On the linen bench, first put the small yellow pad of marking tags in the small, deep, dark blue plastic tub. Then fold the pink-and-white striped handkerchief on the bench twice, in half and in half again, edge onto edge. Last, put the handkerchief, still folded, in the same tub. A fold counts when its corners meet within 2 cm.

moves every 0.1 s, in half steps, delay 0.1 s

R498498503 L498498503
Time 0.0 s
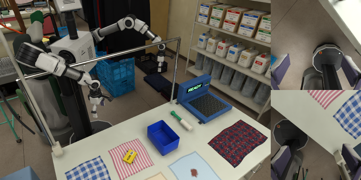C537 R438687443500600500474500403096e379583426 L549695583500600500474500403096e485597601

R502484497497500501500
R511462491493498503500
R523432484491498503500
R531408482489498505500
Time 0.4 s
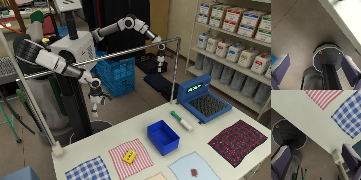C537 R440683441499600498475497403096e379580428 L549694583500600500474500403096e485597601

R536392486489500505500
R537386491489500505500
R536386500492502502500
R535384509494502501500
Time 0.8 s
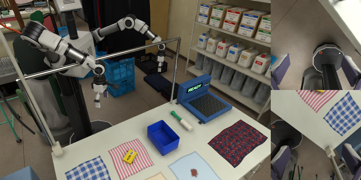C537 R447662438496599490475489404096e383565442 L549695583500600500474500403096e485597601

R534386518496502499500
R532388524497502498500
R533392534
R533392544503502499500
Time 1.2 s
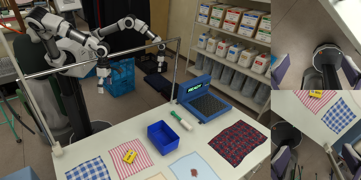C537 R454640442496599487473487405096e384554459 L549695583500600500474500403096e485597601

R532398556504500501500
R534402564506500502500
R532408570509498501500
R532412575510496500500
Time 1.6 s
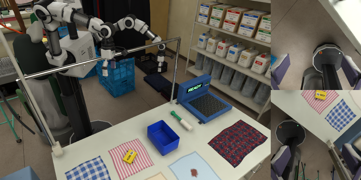C537 R461620452495599489473488404096e388548476 L549695583500600500474500403096e485597601

R528416579510494500500
R526418583510494500500
R524420586513494499500
R520422588513494499500
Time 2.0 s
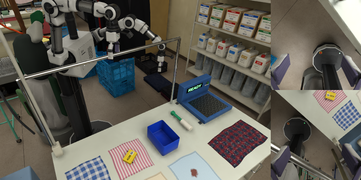C537 R467603468496600495477494403096e392545491 L549695583500600500474500403096e485597601

R516426591513492499500
R512426593511490498500
R508428595511488498500
R504428597511488498500
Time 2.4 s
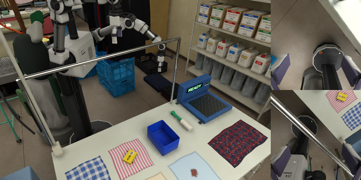C537 R471588486497600501483501402096e395545503 L549695583500600500474500403096e485597601

R500430597512488496500
R497434597511486495500
R496436599509486494500
R495438600509486494500
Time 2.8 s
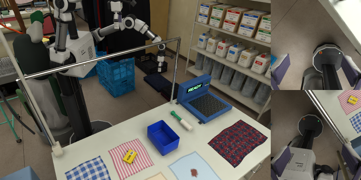C537 R472575506500600506492506401096e397546513 L549695583500600500474500403096e485597601

R495446590507488493500
R496458574506490492500
R496474545503494495500
R497486519504496498500 L497498498
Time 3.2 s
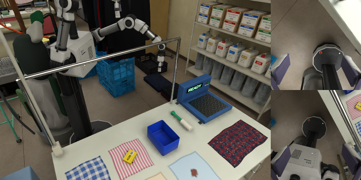C537 R472565523505599509500509400096e399548521 L549695584500600500474500403096e485597601

hold
R496500495
hold
hold
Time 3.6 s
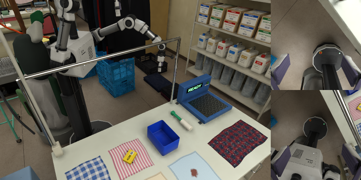C537 R472564524505599511501511401096e400549522 L549695583500600500474500403096e485597601

R496502499 L497502501
R496510499e509512497 L497508501e503518499
R496518499e511522495 L497516501e503526499
R497524498e511532495 L496522499e503534499
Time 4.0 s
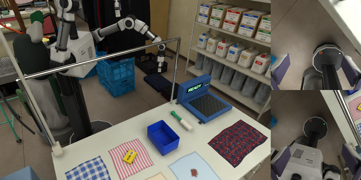C537 R472565524505599511501511401096e400549522 L549696583500600500474500403096e485598601

R497530498e511536495 L497528498e503538499
R497536498e511542495 L497536498e503546499
R496544499e509546497 L497542501e503552499
R496550499e506548499 L497548501e506558499
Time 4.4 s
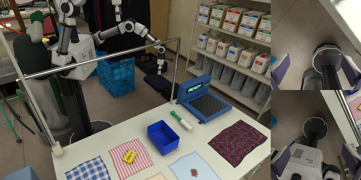C537 R472572524505599511501511401096e400555522 L549703583500600500474500403096e485604601

R496556499e502546501 L497554501e506560499
R496552499e504546501 L497552498e506558499
R496548499e506546499 L497548498e504556498
R497542498e509546497 L498542499e503552499
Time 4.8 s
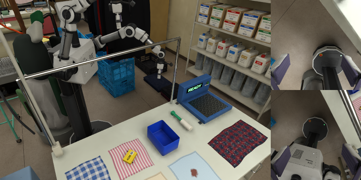C537 R472583524505599511501511401096e399564522 L549713583500600500474500403096e485614601

R497540498e511546495 L497538501e503550499
R496540499e511546495 L497538501e503550499
R496544499e509548497 L496542499e503552499
R496546499e507548497 L496546499e503556499
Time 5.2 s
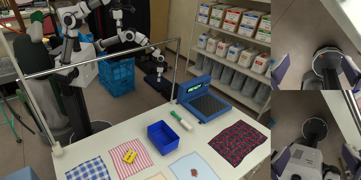C537 R472591524505599511501511401096e399573522 L549722583500600500474500403096e485622601

R497544498e509548497 L498542499e503552499
R497542498e509546497 L498540499e503552499
R496540499e511546495 L498538499e503550499
R496544499e508546498 L496544499e503552499
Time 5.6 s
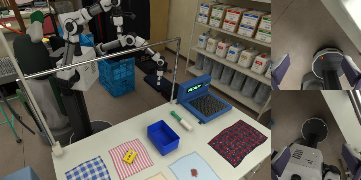C537 R472600524505599511501511401096e399582522 L549731583500600500474500403096e485631600

R496544499e508546498 L497544501e503552499
R496544499e509546497 L497542501e503552499
R497542498e511548495 L498540499e503550499
R497542498e511548495 L497540498e503550499
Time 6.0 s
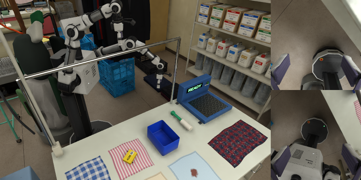C537 R472609524505599511501511401096e399591523 L549740583500600500474500403096e485640601

R497542498e509548497 L497540498e503552499
R496546499e507548497 L497544501e503552499
R496546499e508548498 L497544501e503554499
R497544501e509548497 L497544501e503552499
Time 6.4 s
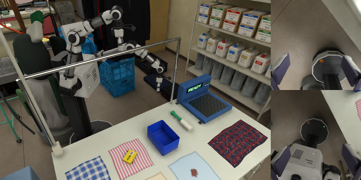C537 R472618524505599511501511401096e399600522 L549749583500600500474500403096e485649600

R497546501e508548498 L498544499e503554499
R497544498e509548497 L498544499e503554499
R497542498e508548496 L497542501e503552499
R497544498e508546496 L497542501e503552499
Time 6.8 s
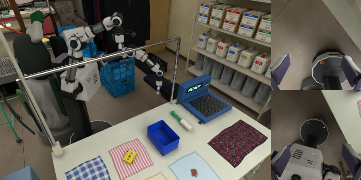C537 R472627524505599511501511401096e399609522 L549758583500600500474500403096e485658600

R496544499e507546497 L497542501e503550499
R496544499e507546497 L497542498e503552499
R496544499e508548498 L497544498e503552499
R497544498e509548497 L498544499e503554499
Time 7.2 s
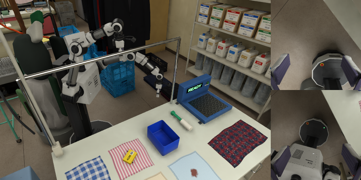C537 R472636524505599511501511401096e399617522 L549767583500600500474500403096e485667601

R498544499e509548497 L497542501e503552499
R498542499e509548497 L497542501e503550499
R497544501e507546497 L497542501e503550499
R496544499e507546497 L498542499e503552499
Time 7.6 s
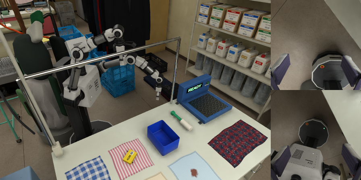C537 R472645524505599511501511401096e399626522 L549776583500600500474500403096e485676601

R496544499e507548497 L498542499e503552499
R497542498e508548496 L498542499e503552499
R497544498e508548496 L497542501e503552499
R496544499e509548497 L497542501e503550499
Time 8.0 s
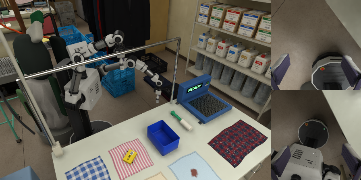C537 R472654524505599511501511401096e399635522 L549784583500600500474500403096e485685600

R497540501e511550495 L497540501e502550501
R497534501e514550493 L498534499e500546500
R497528498e514542493 L498526499e500540500
R497522498e511530495 L498520499e501530498
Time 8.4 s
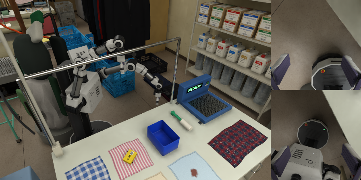C537 R472661524505599511501511401096e400645522 L549792583500600500474500403096e485694601

R497514498e507516497 L497512501e503522499
Re506508499 L497506501
hold
hold
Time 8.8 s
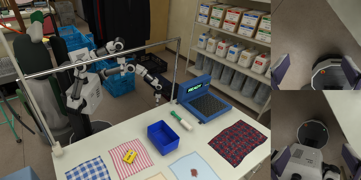C537 R472664524505599511501511401096e400649521 L549794583500600500474500403096e485697601

R506520487498500499500
R517544475496498499500
R524570461493496500500
R526586450489494502500
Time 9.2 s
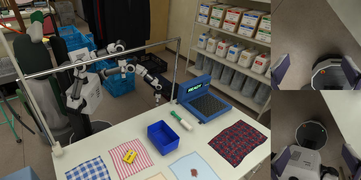C537 R474669521505599509502509400096e400648522 L549795583500600500474500403096e485697601

R522594442486492503500
R515596438486488503500
R506596434484486502500
R497596433483484503500
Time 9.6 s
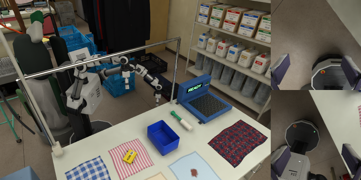C537 R479688510502600502509501400096e401649521 L549795583500600500474500403096e485697601

R488592429482480505500
R482590427482478505500
R475586423482474505500
R470580422483470508500
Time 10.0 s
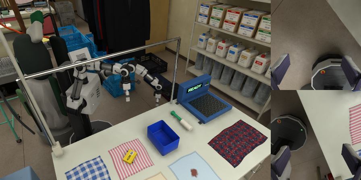C537 R477707496499600491522492403096e400648519 L549795583500600500474500403096e485697601

R470576422484466509500
R474572420486464510500
R483566418489464512500
R492560415493462514500
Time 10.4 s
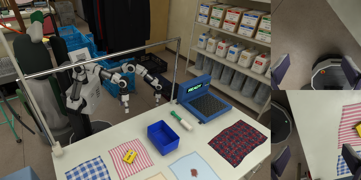C537 R472722480496598482545486412096e400647512 L549795583500600500474500403096e485697601

R507550408495464514500
R519542400499468512500
R528530394500476510500
R532522391499480509500
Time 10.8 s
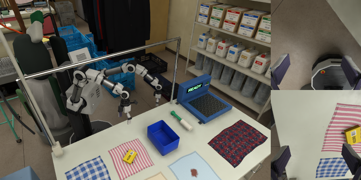C537 R474732462491598480565490424096e406649495 L549795583500600500474500403096e485697601

R530520388499484509500
R527520388497488508500
R519524385494488508500
R514526386494486508500
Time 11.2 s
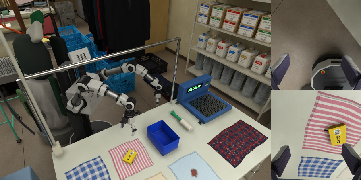C537 R480736440487597480573495431096e414657475 L549795583500600500474500403096e485697601

R510534389493480510500
R506538395492476512500
R504536416491476510500
R501528441493480507500
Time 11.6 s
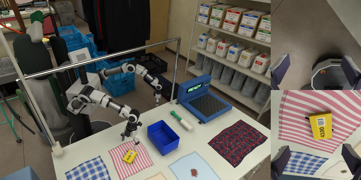C537 R482743418483595475582500442096e419668462 L549795583500600500474500403096e485697601

R500514471495486504500
hold
R497498501
hold
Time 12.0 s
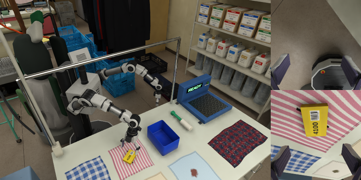C537 R482746413483594472586501449096e421672458 L549795583500600500474500403096e485697601

L497500501
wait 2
R498496503 L499498502
hold
R498496503
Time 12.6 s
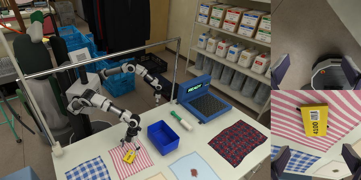C537 R482746413483594472586500449096e421672458 L549795583500600500474500403096e485697601

hold
hold
R498516503500500500496
R498536503501500498490
R499554504
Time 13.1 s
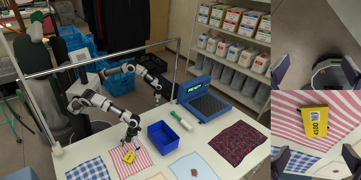C537 R482748413483594472586500449093e421672458 L549795583500600500474500403096e485697601

R501556503502500497495
R499552504
R498544503
R498538503
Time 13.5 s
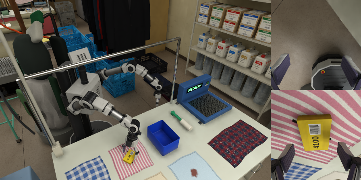C537 R482759413484595473586500449082e423675456 L549795583500600500474500403096e485697601

R499530502500498500471
R499518502
hold
hold
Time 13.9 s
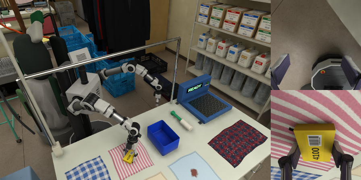C537 R482765413484595473586500450060e425677455 L549795583500600500474500403096e485697601

R496494502
R499472502
R501446503498498499490
R514422512498486499500
R528412523497470498500
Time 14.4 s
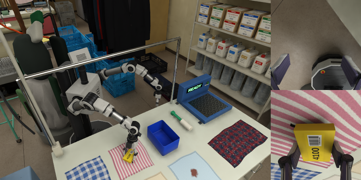C537 R483760413484595473587500450059e424675455 L549795583500600500474500403096e485697601

R545408533497456498500
R554408539497446498500
R560416543496440499500
R565426546497440498500
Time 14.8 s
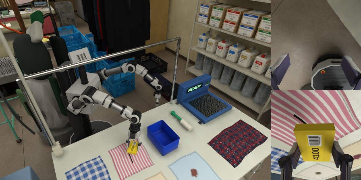C537 R489745418492595468595498470059e423669464 L549795583500600500474500403096e485697601

R570448550497450498500
R576464551498460496500
R580484554497466498500
R582496558499468497500
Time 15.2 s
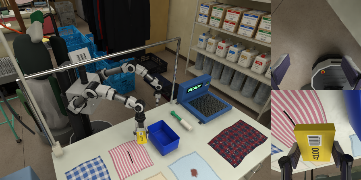C537 R505732428506594465599498510059e427668473 L549795583500600500474500403096e485697601

R585504560499468497500
R587504561499468497500
R585504560498470496500
R583506559498470496500
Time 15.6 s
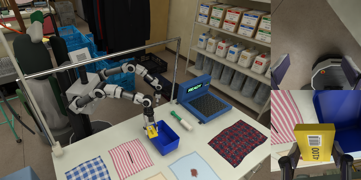C537 R522731439514593466595498532059e438675481 L549795583500600500474500403096e485697601

R570506550499474497500
R551504535499480497500
R527502518
hold
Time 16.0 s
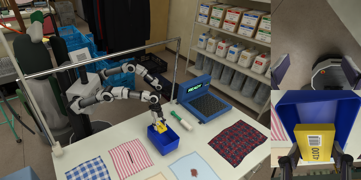C537 R536732449520593468588497548059e448687485 L549795583500600500474500403096e485697601

hold
R494498501500500500500
hold
hold
